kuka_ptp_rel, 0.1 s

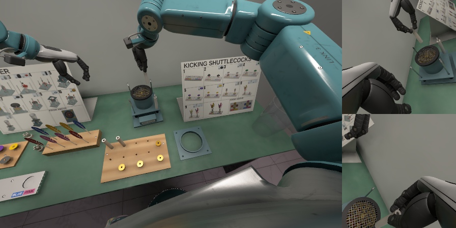R joints 111 22 -94 81 75 -65 46, 626 -60 260, 0 -1 -100, 95 30 -1, 6, tips 16 35 125, 22 55 126, 4 57 125. L joints 83 29 -44 69 76 -85 -24, 634 189 253, 0 0 -100, -59 80 0, 19, tips 15 -30 125, 21 -64 126, 4 -64 125. Torso joints 265. Base. Head -19 53. Camera 155 -24 532, 57 -20 -80, -33 -95 0

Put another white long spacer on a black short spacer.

R: PTP_REL {A1 -0.69, A2 -0.71, A3 0.51, A4 -3.61, A5 0.66, A6 0.81, A7 -3.06}
R: GRIP(0.0)
L: GRIP(19.5)
